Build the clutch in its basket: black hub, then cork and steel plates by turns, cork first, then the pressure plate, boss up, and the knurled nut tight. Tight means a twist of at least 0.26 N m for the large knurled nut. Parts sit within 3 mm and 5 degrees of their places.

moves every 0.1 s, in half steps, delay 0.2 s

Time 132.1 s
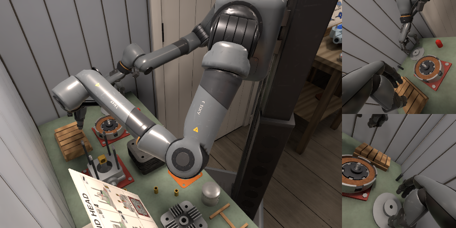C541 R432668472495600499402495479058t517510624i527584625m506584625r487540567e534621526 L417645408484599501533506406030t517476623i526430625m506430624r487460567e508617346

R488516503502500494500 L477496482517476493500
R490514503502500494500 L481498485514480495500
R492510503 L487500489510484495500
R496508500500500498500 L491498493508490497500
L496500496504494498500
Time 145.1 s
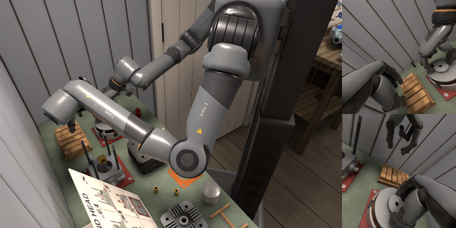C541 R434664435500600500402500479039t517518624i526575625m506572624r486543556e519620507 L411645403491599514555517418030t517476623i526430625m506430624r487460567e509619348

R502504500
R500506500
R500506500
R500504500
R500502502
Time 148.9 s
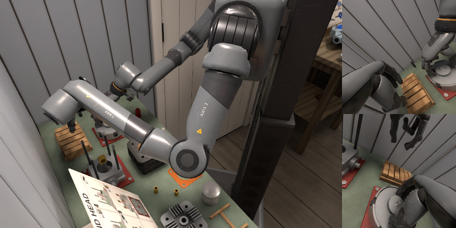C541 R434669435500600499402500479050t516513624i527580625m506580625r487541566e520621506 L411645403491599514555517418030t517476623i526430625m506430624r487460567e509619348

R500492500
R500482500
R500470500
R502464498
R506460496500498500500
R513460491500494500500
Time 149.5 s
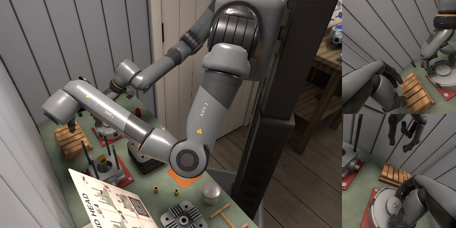C541 R434664435500600499402500479050t516513624i527580625m506580625r487541567e520620507 L411645403491599514555517418030t517476623i526430625m506430624r487460567e509619348

R525472484500490500500e497494510
R536484475502486500500
R544494470502482500500
R550498466500480498500
R550500468500480498500
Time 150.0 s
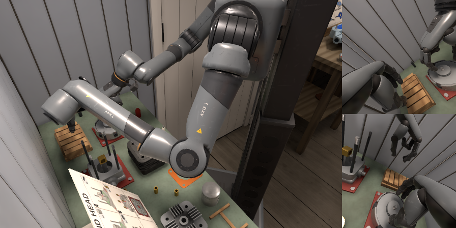C541 R440657430500600500404500471050t516513624i527580625m506580625r487541567e520620508 L411645403491599514555517418030t517476623i526430625m506430624r487460567e509619348

R550500468500480500500
R550500466500480500500
R550502466500480500500
R544500470500484500500
R534500477502486500500
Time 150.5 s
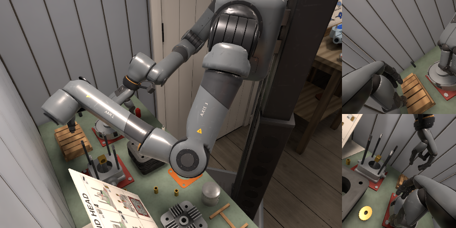C541 R452657422500600500411500455050t516513624i527580625m506580625r487541567e522621509 L411645403491599514555517418030t517476623i526430625m506430624r487460567e509619348

R525498482500490498500
R517500487500492498500
R510500493
hold
hold
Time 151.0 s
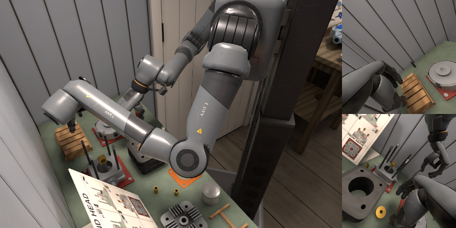C541 R461657416500600501417501444050t516513624i527580625m506580625r487541567e523622508 L411645403491599514555517418030t517476623i526430625m506430624r487460567e509619348

hold
R500504500t500505500i500495500m500495500
R500510500
R502516500t500501500i500499500m500499500
R502520498t501506499i500497499m500497499r500500499
R502526498t500502500i500499500m500499500r500499500
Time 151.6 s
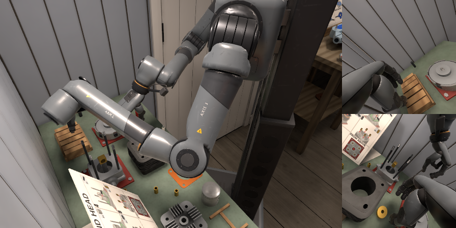C541 R461658416500600501417501444044t516516624i526576625m506576625r487541567e523622508 L411645403491599514555517418030t517476623i526430625m506430624r487460567e509619348

R504530498t501503500i500497500m500497500e504502502
R504532500t500499500i500500501m500501500e504502504
R502530500m500501500
R502532500i500501500
R502530498
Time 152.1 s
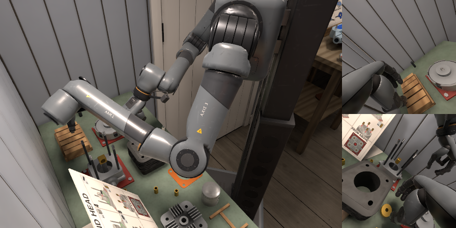C541 R462666415500600501417501444039t517519623i526574625m506574625r487540567e525623508 L411645403491599514555517418030t517476623i526430625m506430624r487460567e509619348

R502528500
R500522500
R500516500
R500512500
hold
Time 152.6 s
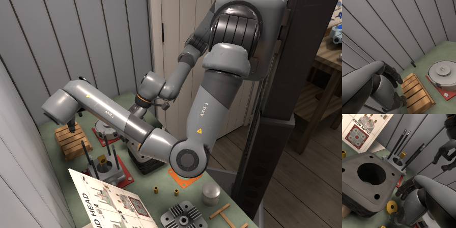C541 R462673415500600501417501444040t517518623i526575625m506575625r487540567e527624507 L411645403491599514555517418030t517476623i526430625m506430624r487460567e509619348

hold
hold
R500500500
R500502500
R502506498
R502508498
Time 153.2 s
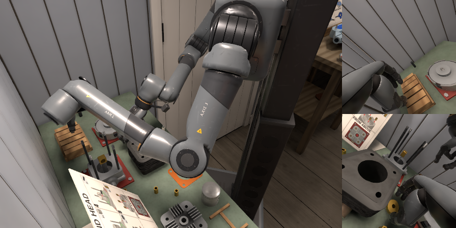C541 R462674415500600501417501444040t517518623i526575625m506575625r487540567e527624507 L411645403491599514555517418030t517476623i526430625m506430624r487460567e509619348

R502508500
R500510500
R500512500
R500510500
R500508500
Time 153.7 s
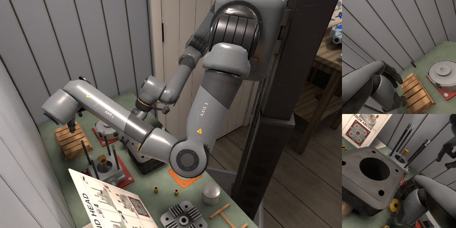C541 R462677415500600501417501444040t517518623i526575625m506575625r487540567e527625506 L411645403491599514555517418030t517476623i526430625m506430624r487460567e509619348

R500506500
R500504500
R500504500
hold
hold
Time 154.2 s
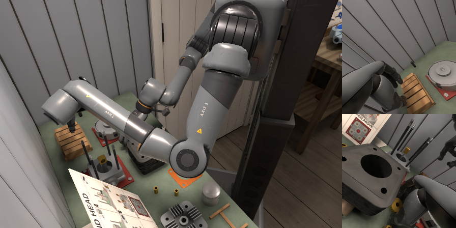C541 R462679415500600501417501444040t517518623i526575625m506575625r487540567e528625506 L411645403491599514555517418030t517476623i526430625m506430624r487460567e509619348

hold
Rt500505500i499494500m500495500
hold
Ri499494500m500495500
Rt500498500i499494500m500495500
Ri500499500m500495500
Rm500495500
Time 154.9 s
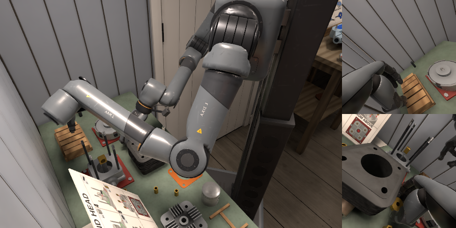C541 R462679415500600501417501444032t517522623i526570625m506570625r487540567e528625506 L411645403491599514555517418030t517476623i526430625m506430624r487460567e509619348

Rt500501500i500498499m500499500
Rt500508499i499494499m500498499r500501499
Rt501513498i499492498m500496498r500500497
Rt501511498i499494499
Rt501511498i499494498r500500497
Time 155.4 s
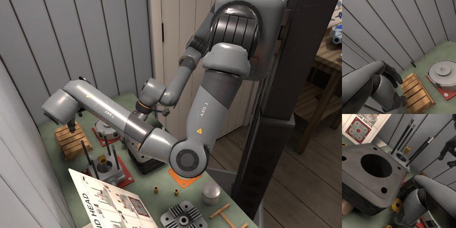C541 R462679415500600501417501444031t517519623i525567625m506567625r487540567e528625506 L411645403491599514555517418030t517476623i526430625m506430624r487460567e509619348

Rt501511498m500496498r500500497
Rt501512498i499493498r500500497
Rm500495498r500500497
Rr500500497
R500496500t501513498
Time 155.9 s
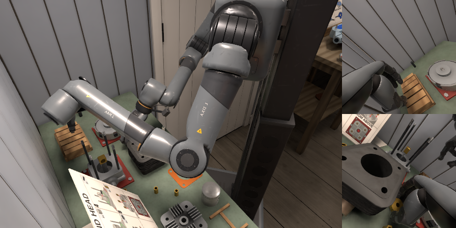C541 R462679415500600501417501444029t516521623i525567624m506566624r487540561e528625506 L411645403491599514555517418030t517476623i526430625m506430624r487460567e509619348

R500490500r500501498
R498482500i499492498r500501498
R498476502t502513497
R498468502t502514497r500501499
R496462502t502516497i499491498m500494498
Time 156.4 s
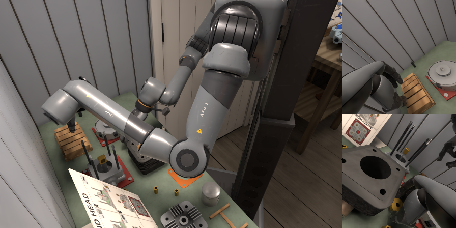C541 R462676415500600501417501444029t516521623i525567624m506566624r487541558e527625506 L411645403491599514555517418030t517476623i526430625m506430624r487460567e509619348

R494458504r500502499
R492458507e485490511
R489460509e483488511
R487462509
R485466511500498500500
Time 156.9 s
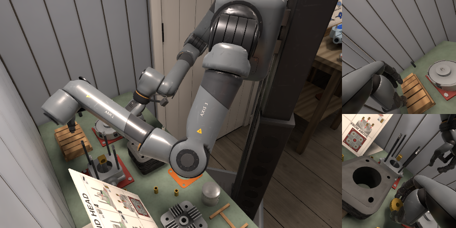C541 R460666416500600501417501444028t517521623i525567625m506566624r486543556e524623509 L411645403491599514555517418030t517476623i526430625m506430624r487460567e509619348

R481472514500494500500
R477480516500492500500
R471486518500490500500
R468492521500488500500
R466498523500488500500
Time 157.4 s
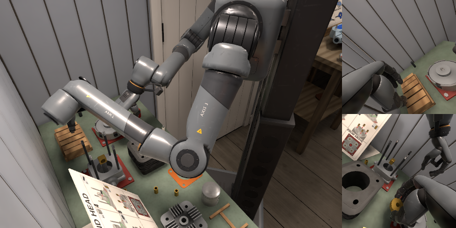C541 R456659419500600501419501441028t517521623i525567625m506566624r486543556e521620511 L411645403491599514555517418030t517476623i526430625m506430624r487460567e509619348

R464500523500486500500
R464502523500486500500
R464500523500486500500
R464500523500486500500
R464500523498486500500
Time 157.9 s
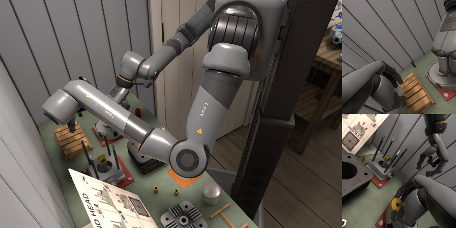C541 R446659425500600501427501432028t517521623i525567625m506566624r486543556e516615515 L411645403491599514555517418030t517476623i526430625m506430624r487460567e509619348

R466500523498486500500
R470502522500486500500
R473500518500488500500
R479500514500492500500
R485498509500494500500
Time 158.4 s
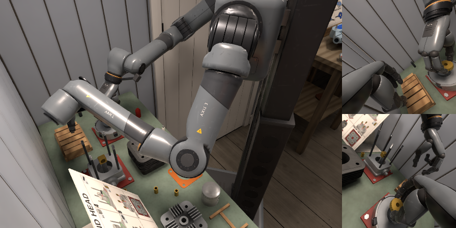C541 R437659431500600501437501422028t517521623i525567625m506566624r486543556e511609517 L411645403491599514555517418030t517476623i526430625m506430624r487460567e509619348

R490498507500496502500
hold
R500500502
hold
hold
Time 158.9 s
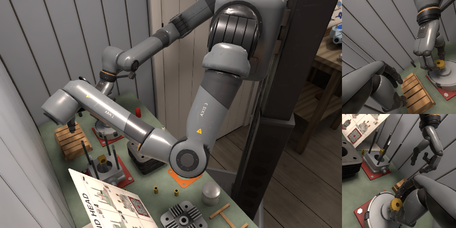C541 R433659434499600501441500419028t517521623i525567625m506566624r486543556e509607518 L411645403491599514555517418030t517476623i526430625m506430624r487460567e509619348

R500500500500500498500
R500502500
R500504500498500498500
R502504502498500496500
R502504502498500496500
R500504502498500496500
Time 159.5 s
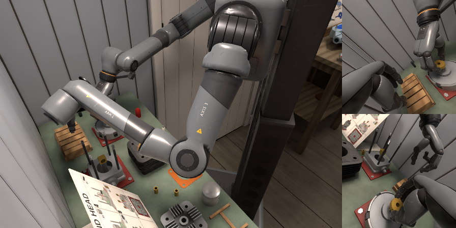C541 R433660434502600500441501419028t517521623i525567625m506566624r486543556e509607518 L411645403491599514555517418030t517476623i526430625m506430624r487460567e509619348

R500504500
R500502500500500498500
hold
hold
hold
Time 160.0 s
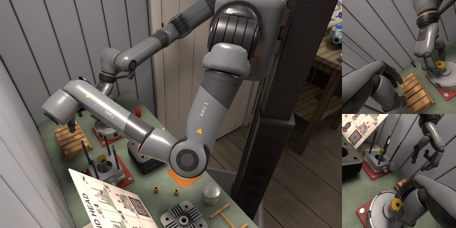C541 R433661434504600499441501419028t517521623i525567625m506566624r486543556e509607517 L411645403491599514555517418030t517476623i526430625m506430624r487460567e509619348

hold
R500502500
hold
R502502500
R502502500
R502504500
hold
R500502500
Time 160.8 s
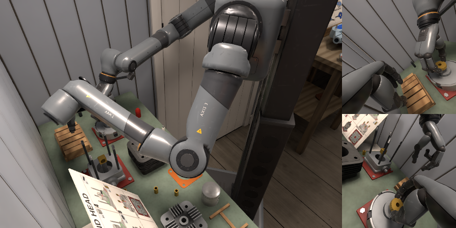C541 R434662434504600499441501419028t517521623i525567625m506566624r486543556e509607517 L411645403491599514555517418030t517476623i526430625m506430624r487460567e509619348

hold
hold
Rm500495499
hold
hold
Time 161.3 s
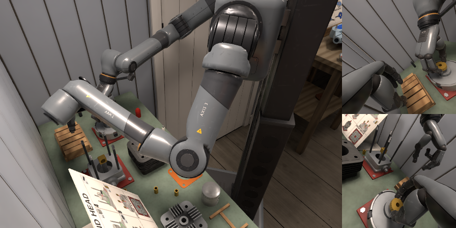C541 R434663434504600499441501419028t517521623i525567625m506566624r486543556e509607517 L411645403491599514555517418030t517476623i526430625m506430624r487460567e509619348

hold
R500500500
hold
R500502500
hold
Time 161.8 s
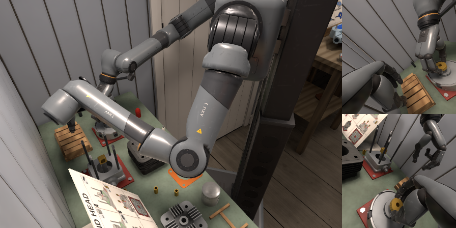C541 R433663434504600499441501419028t517522623i525567625m506567625r486543556e509607517 L411645403491599514555517418030t517476623i526430625m506430624r487460567e509619348

R502502502
R502502500e496494504
R500502500e496494502
hold
hold
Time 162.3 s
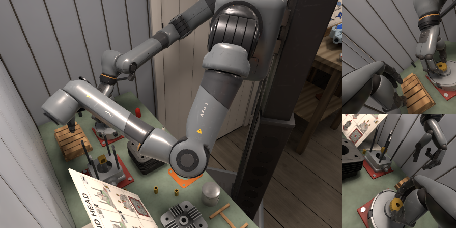C541 R434663434504600499441501419028t517522623i525567625m506567625r486543556e509607517 L411645403491599514555517418030t517476623i526430625m506430624r487460567e509619348

hold
R500500500
R500502500
hold
R500500500
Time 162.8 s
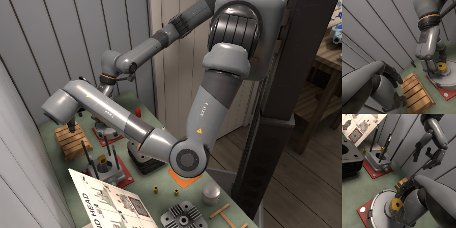C541 R433664434504600499441501419028t517521624i525567625m506566625r486543556e509607517 L411645403491599514555517418030t517476623i526430625m506430624r487460567e509619348

R500502500
hold
R502504500
hold
hold
R500504500
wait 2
R500504500502508500500
R500504500502516500500
R500504502500526500500
R500504502500534500500
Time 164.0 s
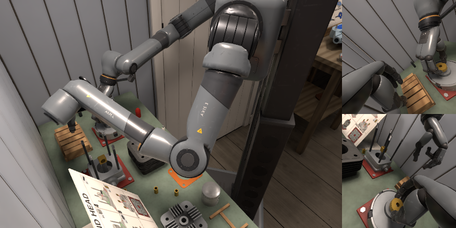C541 R434664434504600499438501422028t516521624i525567625m506566625r486543556e510608517 L412645403491599514555517418030t517476623i526430625m506430624r487460567e509619348

R498504502500538500500
R498504502500540500500
R498504502500540500500
R498504502500538500500
R498504502500538500500
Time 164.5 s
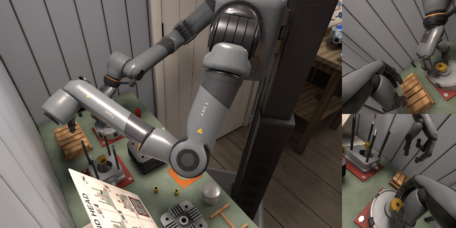C541 R433664434503600498418501442028t516521623i525567625m506566625r486543556e514613514 L412644403491599514555517418030t517476623i526430625m506430624r487460567e509619348

R498504502502540500500
R498504502502540500500
R498504502500538500500
R498504502500538500500
R500504502500540500500
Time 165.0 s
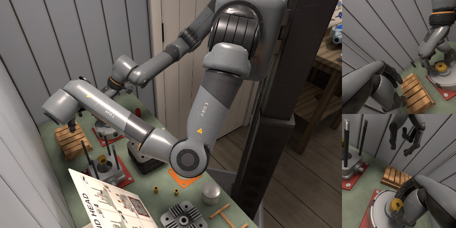C541 R434664434502600497403501474028t516521624i525566625m506566625r486543556e519619508 L412644403491599514555517418030t517476623i526430625m506430624r487460567e509619348

R498504502502540500500e502506472
R498504502502538500500
R498504504500538500500
R500504504500540500500
R500504504502540500500
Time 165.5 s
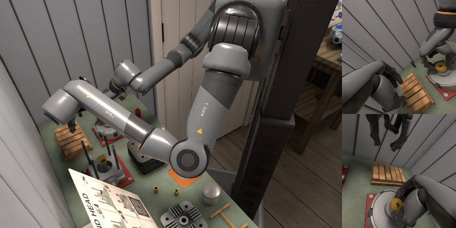C541 R434664434501600496400501509028t516521624i525566625m506566625r486543556e520622500 L412645403491599514555517418030t517476623i526430625m506430624r487460567e509619348

R498504504502540500500e490492473
R498504504500538500500e475484486
R500504504500538500500e469478490
R498504504500532498500e471478492
R498504504500522498500e478482496
